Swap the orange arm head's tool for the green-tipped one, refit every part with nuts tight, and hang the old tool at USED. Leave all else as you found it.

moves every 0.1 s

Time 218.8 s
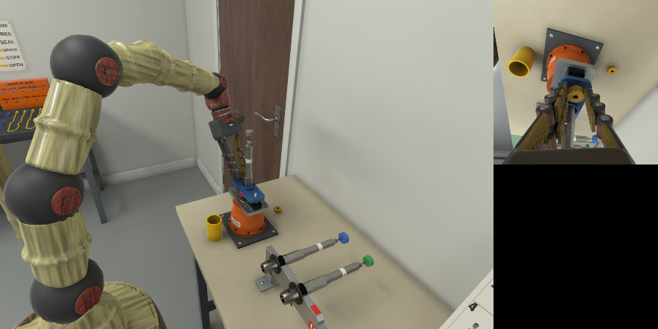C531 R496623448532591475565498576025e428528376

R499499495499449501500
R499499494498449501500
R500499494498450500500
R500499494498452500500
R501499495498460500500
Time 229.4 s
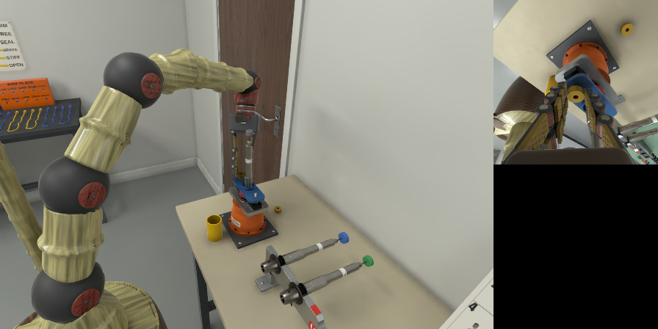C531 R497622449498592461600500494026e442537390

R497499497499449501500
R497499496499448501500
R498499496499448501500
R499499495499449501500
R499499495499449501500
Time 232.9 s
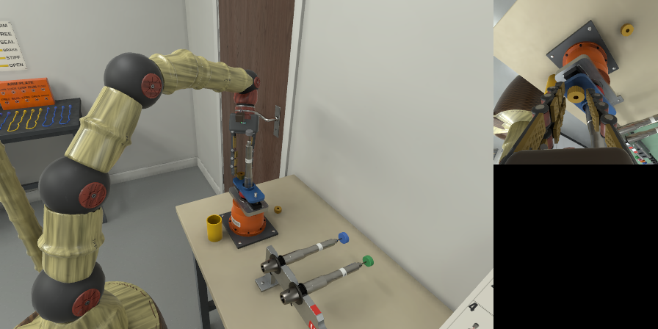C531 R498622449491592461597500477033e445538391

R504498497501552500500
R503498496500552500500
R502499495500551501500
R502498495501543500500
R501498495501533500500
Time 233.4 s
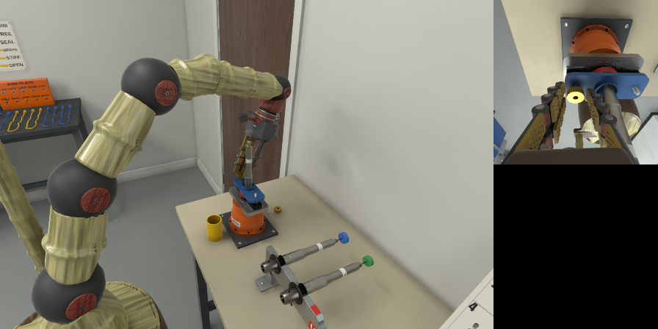C531 R500622447464591483545501410033e452538385

R500498497501519500500
R500499499500508500500
hold
hold
R499498498501499500483
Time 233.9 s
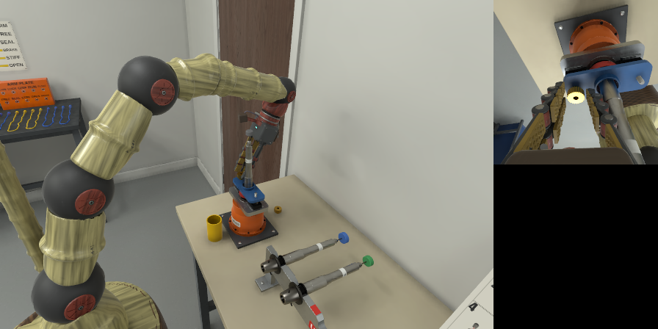C531 R500622447461591489528501404033e453537383

hold
R499497498500498500500
R500498499500496500500
R500499500500488500500
R499499500500478500500
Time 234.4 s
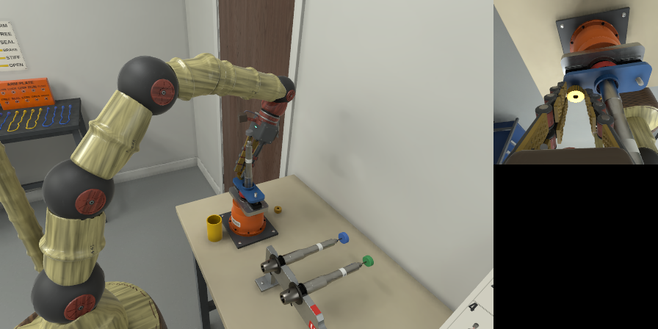C531 R499622447462591487536501407026e452538384

R498499500500464500500
R498499501500454500500
R497499500500449500500
R497499500501448500500
R497499499501448500500
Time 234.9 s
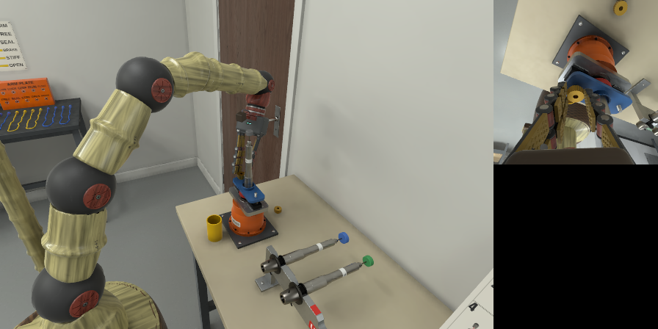C531 R498622448483592464591500459026e447539391

R497499498500449500500
R497499498500449500500
R497499497500449501500
R497499496500449501500
R498499496499449501500
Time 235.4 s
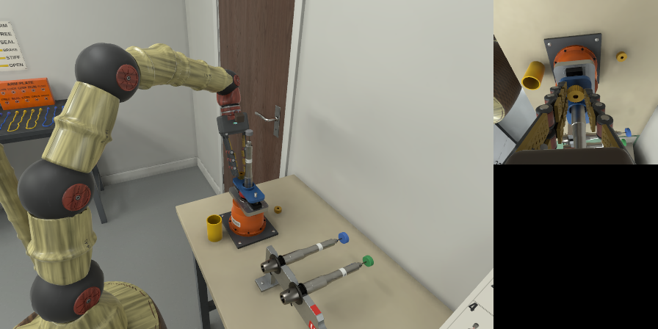C531 R496622448520592466588499547026e433532383

R498499495499449501500
R499499495499449501500
R499499494499449501500
R500499494499449500500
R501499494498450500500
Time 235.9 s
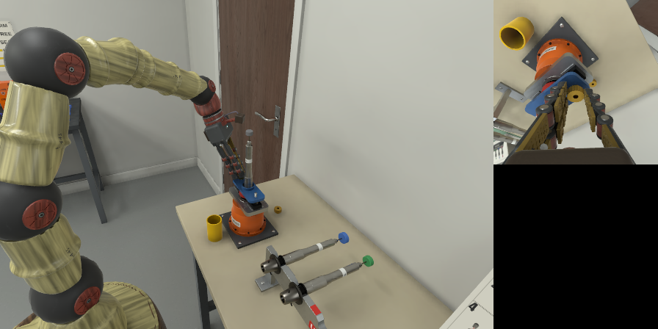C531 R495622447540592496515498599026e421524362

R501499494498452500500
R501499495498460499500
R502499496499470499500
R501499497499483499500
hold
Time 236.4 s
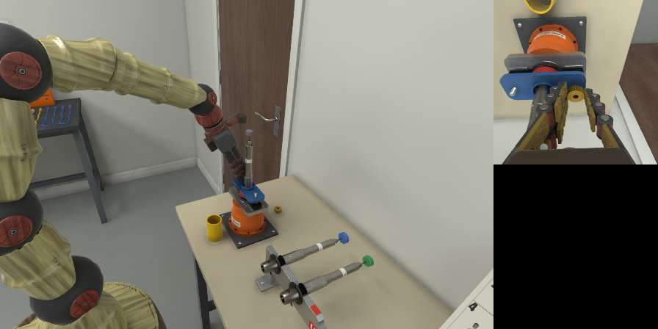C531 R495622445536591520455498589025e416522350

hold
hold
R501499498499501500514
R501499498499502500508
R501499498499503500500
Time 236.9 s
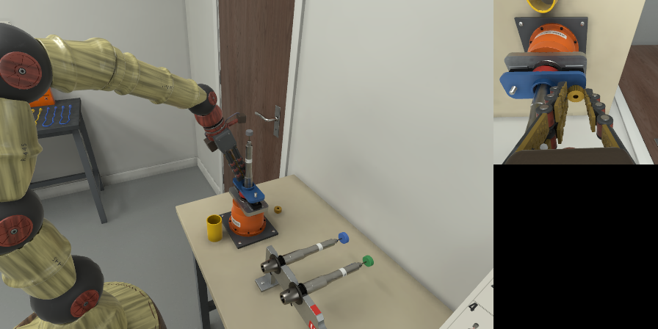C531 R495622445536591520453499588025e416522350

R500499498500505500500
R500499499500513500500
R499498501500523500500
R499498503500535500500
R499499504500544500500
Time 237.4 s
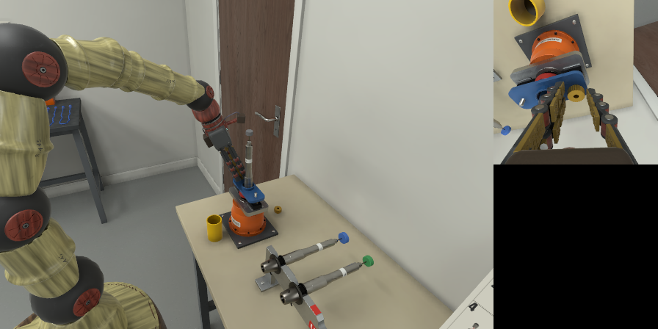C531 R495622446540591505490499599034e418523355

R500499503500549500500
R500499503500551500500
R501498501500552500500
R502498501500552500500
R503498501500552501500
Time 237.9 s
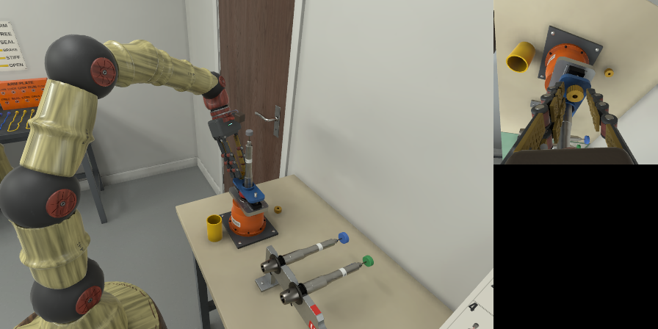C531 R496622448528592472572499570034e428528376

R503499501500552501500
R503499500500553500500
R503499499500552500500
R503499498500552501500
R504498497500552501500
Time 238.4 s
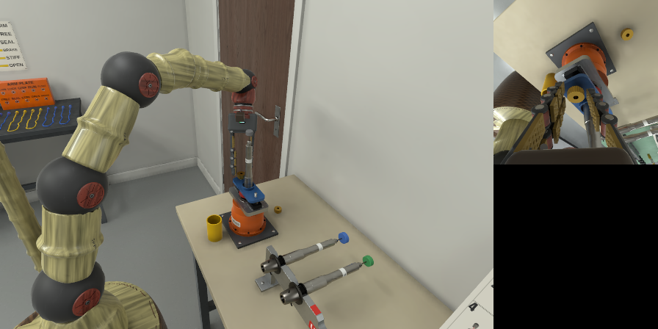C531 R497622449494592461599500485034e442537390

R504499497500552501500
R503498496501552500500
R502498496501552500500
R502497495501551500500
R502498495500543501500
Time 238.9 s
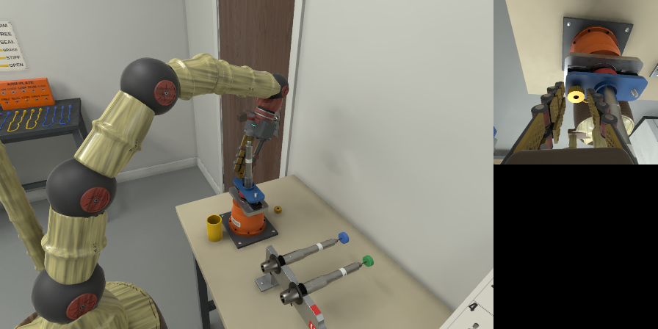C531 R499622447465592481549501413034e452539387

R501498496500532501500
R500499497500518500500
hold
hold
R500499499
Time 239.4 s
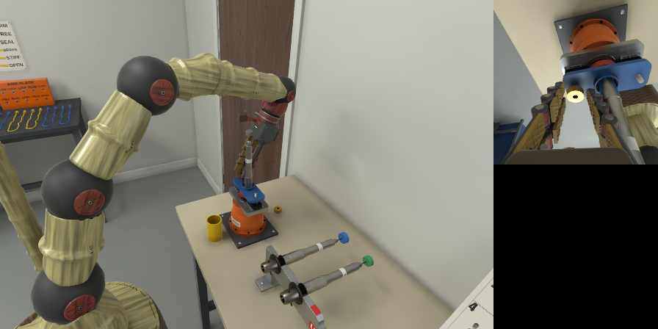C531 R499622447461591489528501404034e452537382

R500499499501500500482
R500498499501499500500
R499498498
R499499498500498500500
R500499499500497500500
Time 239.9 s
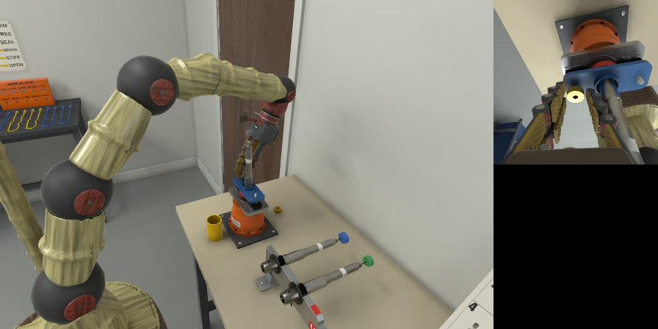C531 R499622447461591489530501405029e452537382

R500498500500489500500
R499498500500479500500
R498498501500466500500
R498498501500455500500
R497498501501450500500
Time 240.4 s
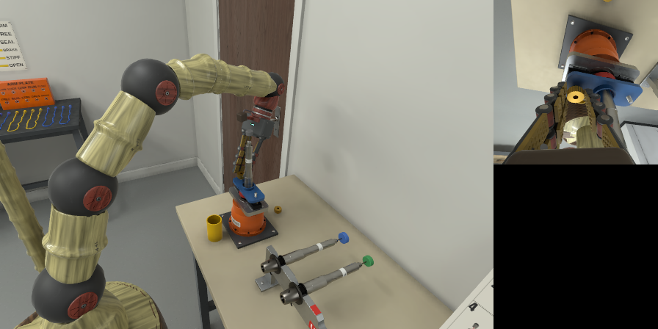C531 R499622448473591470575500434026e451540389

R497498500501449500500
R497498499501449500500
R496498499500449500500
R497498498500449501500
R497498497500448501500
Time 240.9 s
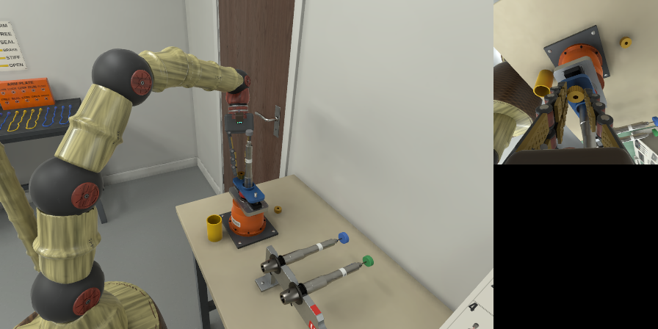C531 R497622448509592461598499520026e439535388

R497498497500448501500
R498498496499449501500
R498498496499450501500
R499498495499449501500
R499498495499449501500
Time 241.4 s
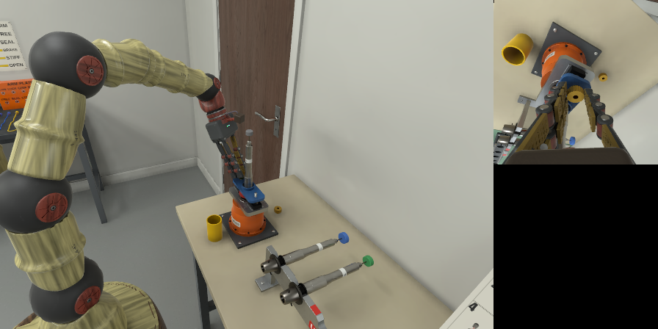C531 R495622447537592484543498590026e426527371

R500498495498449500500
R500498495499450500500
R500499494500451500500
R501498495500458500500
R501498496500468499500
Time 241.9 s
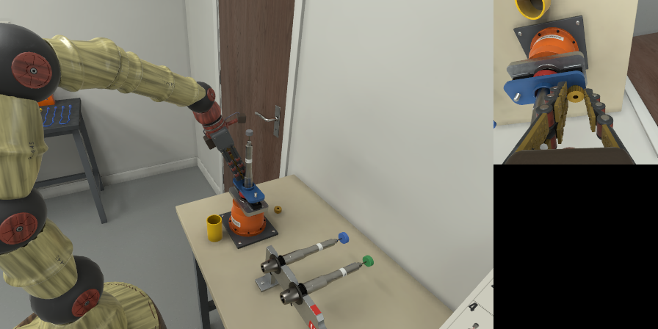C531 R495622446537591516462499593026e417523353

R501497497500482499500
hold
R501495498
R501494498500501500500
hold
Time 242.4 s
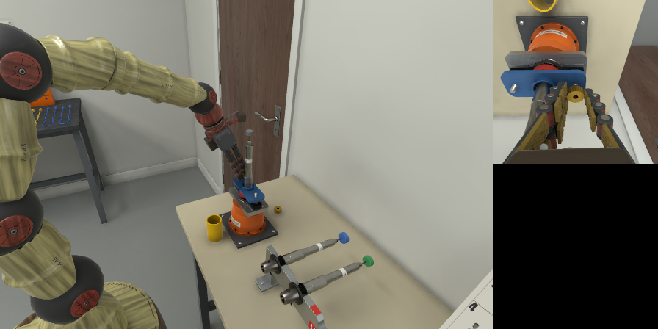C531 R496621445536591520452499588026e416522350

hold
hold
R500495498
R499492499
R496486498500502500500
R490483497500503500500
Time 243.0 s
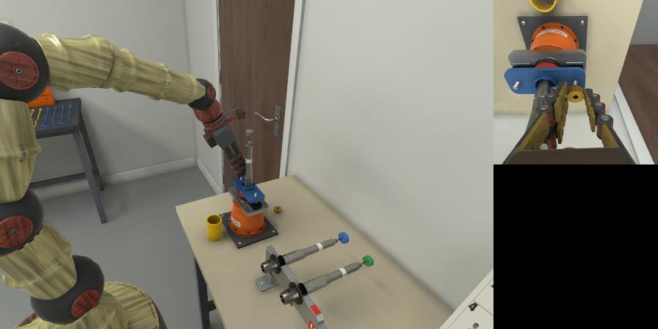C531 R495619445536591520453500588026e415522349

R481483491500506500500
R472486484500508500500
R464491474500511501500
R460496466500513501500
R461501463500515501500
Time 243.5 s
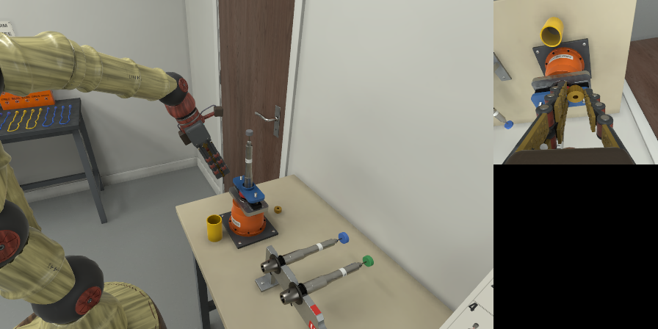C531 R478614434539591513470499595026e408521336

R467504463500515501500
R482511465500515501500
R498518467499515501500
R515526469499515501500
R526532471500515501500
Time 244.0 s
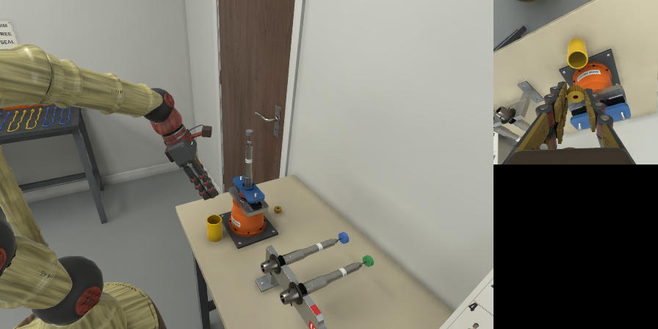C531 R475623418540592503495499600026e404523328

R533534472500515500500
R534535472500515499500
R535535472500515499500
R535535471500515499500
R535534471499515499500
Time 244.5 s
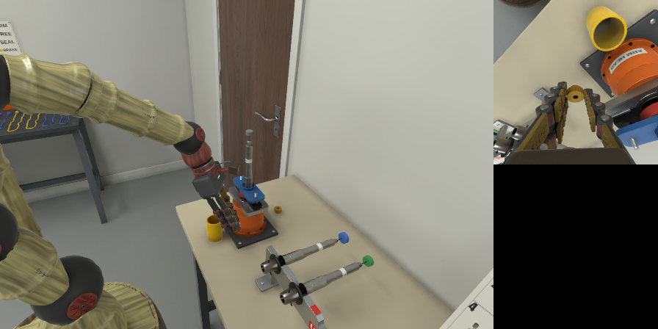C531 R493642404539592492522499598026e409524339

R534534473499514499500
R530534476500513499500
R524533480500510498500
R516529486500507498500
R509524492500504499500
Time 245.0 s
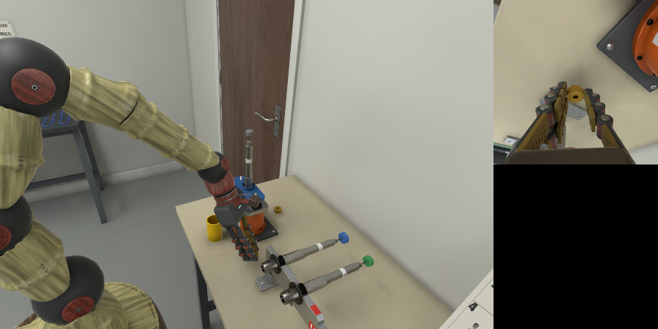C531 R506659394537591484539500592026e421527351

R504517496
R501511498
R500506499
R500503499
hold
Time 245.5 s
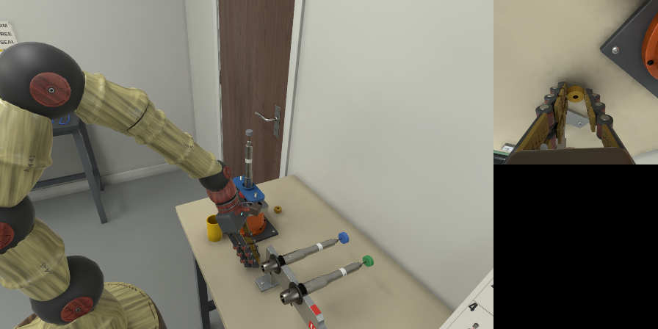C531 R507664393538591484540500592026e424529354

hold
R500501499500500500540
R500501499500500500540
R500500499500500500540
R500500499500500500540
R500500499500500500540
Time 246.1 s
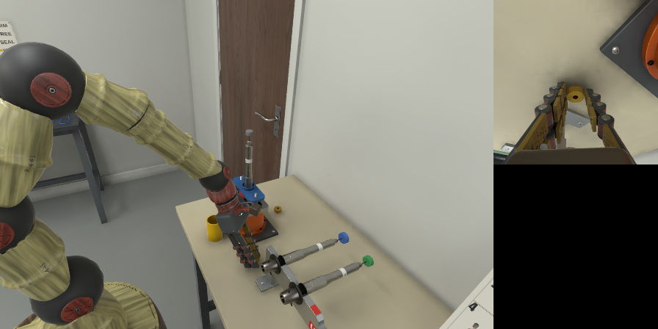C531 R507664394538591484540500592030e425529354

R499499499501500500540
R499498499501500500534
hold
hold
R500499499
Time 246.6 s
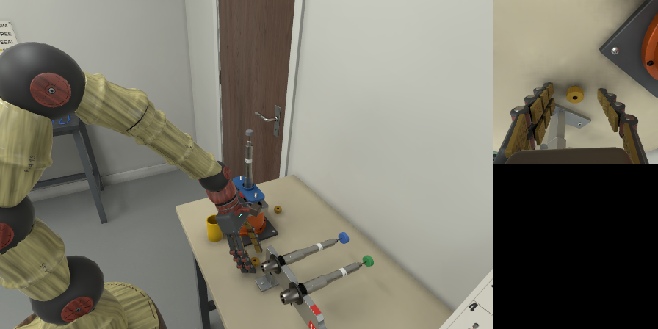C531 R507664394538591484540499592072e424529354

hold
hold
R500497498
R500494498
R499487499
R499477500500501501500
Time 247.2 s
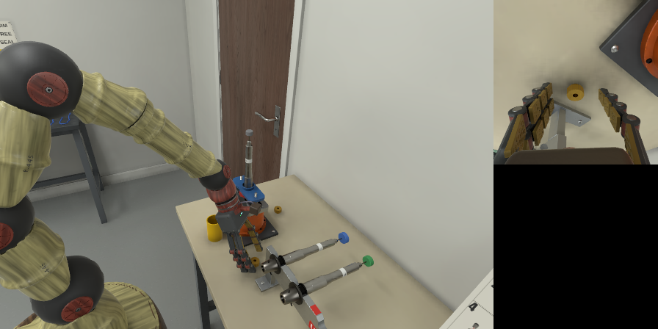C531 R507662393538591484540499592072e423528353

R500465502501503502500
R501454505502507505500
R501447511504512509500
R501443518507517513500
R501445525510521516500
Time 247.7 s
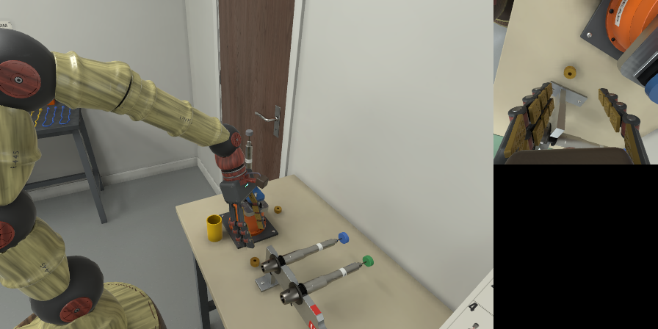C531 R507639398525596485554499584071e419523349

R502448530513525517500
R502457535515526516500
R503469539516525514500
R503484538515521512500
R503498533512517509500
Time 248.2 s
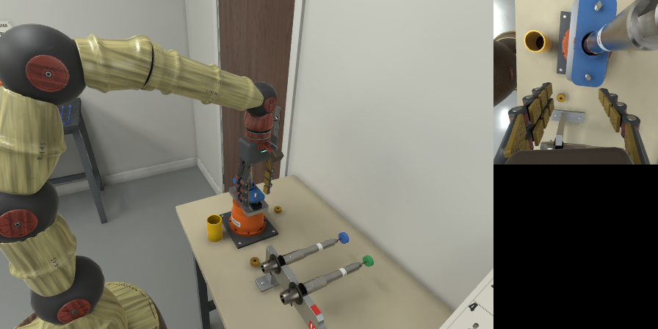C531 R508621417497600506584499555071e428523354

R502508524509512506500
R501513513505507503500
R500511505503503501500
R500507500
R500503499
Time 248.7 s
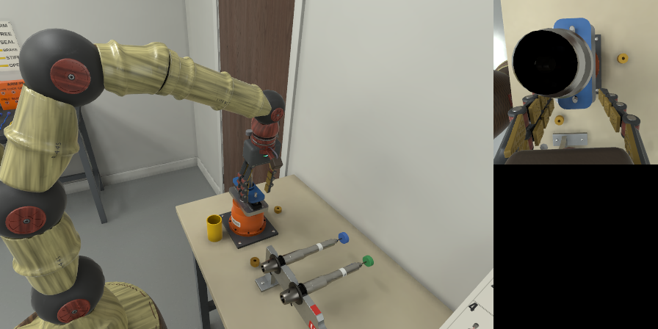C531 R509626424493599515590500544072e432524357

hold
hold
hold
R499499498
R498499498
hold
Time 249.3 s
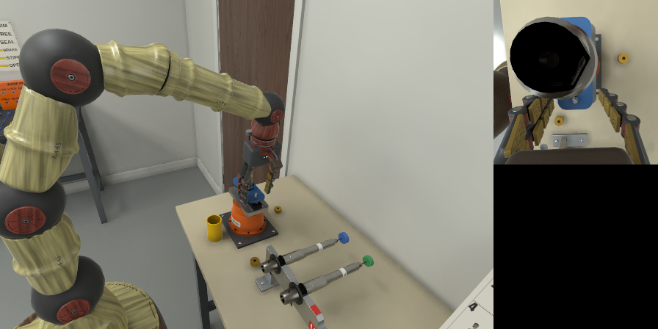C531 R509627424493599515590500544071e432524357

hold
hold
R500499498500500500470
hold
hold
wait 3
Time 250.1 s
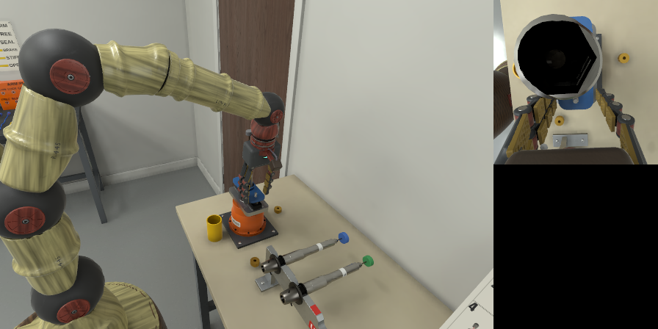C531 R508627424493599515590500544059e432524356

hold
hold
hold
hold
R500497499
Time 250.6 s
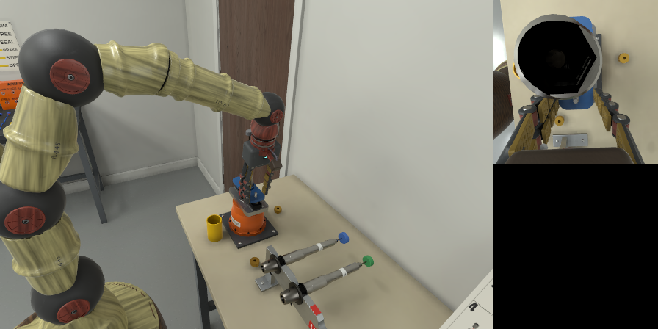C531 R508627424493599515590500544055e432524357

R500495499
R500491498
R499486498
R499478498
R500468499
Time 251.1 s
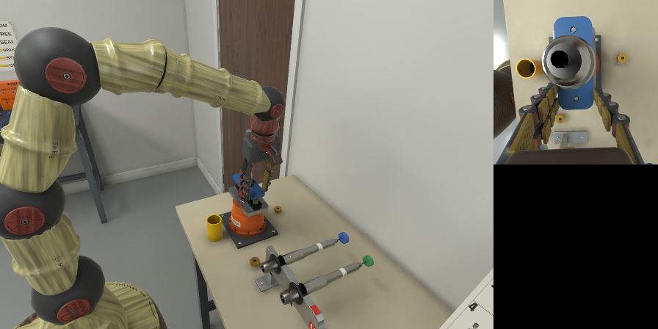C531 R508622424493599515590500544055e431524356

R500455499
R500445499
R499436499
R499432498
R500429498
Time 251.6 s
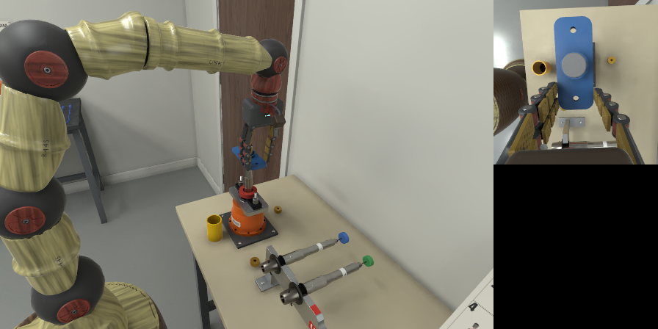C531 R508594423493599515590499544055e427521353

R500429499
R500429499
R501431499
R505442497
R512461496
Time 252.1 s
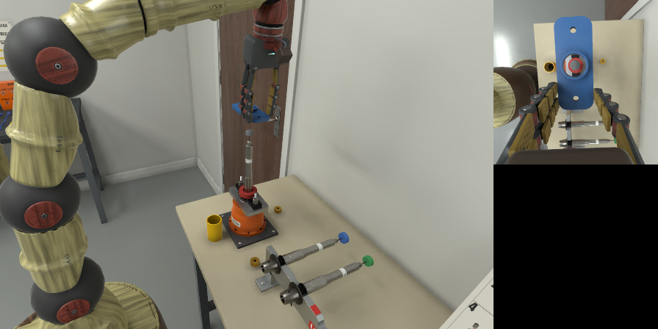C531 R508560423493599515589499545055e431521355

R521488495
R529515493
R532538492
R530552492
R526559493
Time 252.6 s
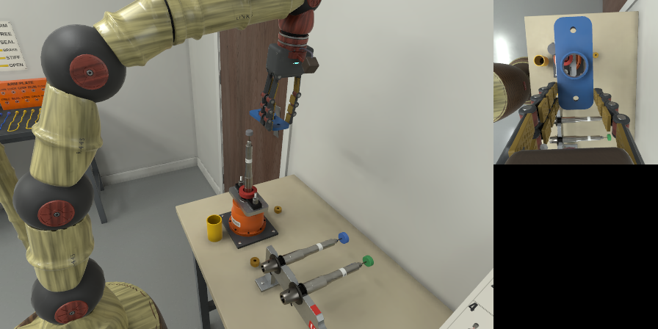C531 R522569420492599515589500545055e439523358

R522563494
R520565495
R520566495
R520566495
R520565494
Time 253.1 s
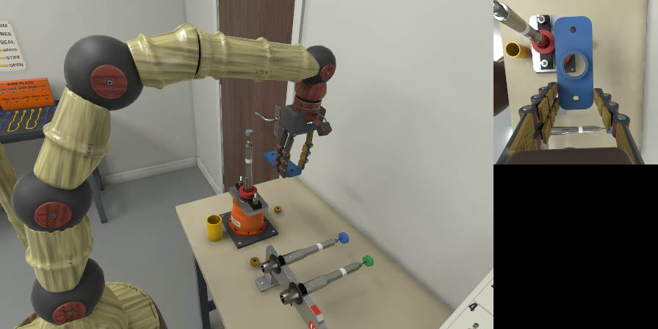C531 R534603418492599515590500545055e446527360

R520565494
R519566495
R519566495
R520566495
R519563495
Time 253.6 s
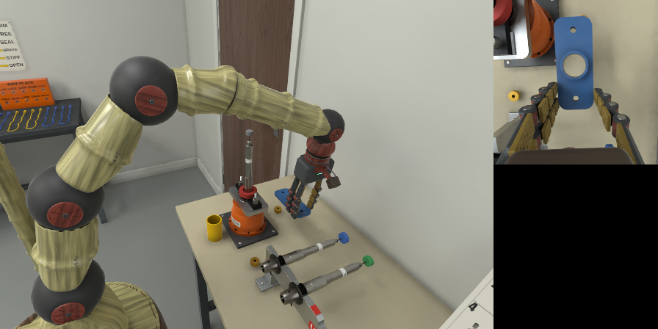C531 R543634416492599515590500544055e459535364

R516559496
R511550497
R507539498
R503527498
R501517499
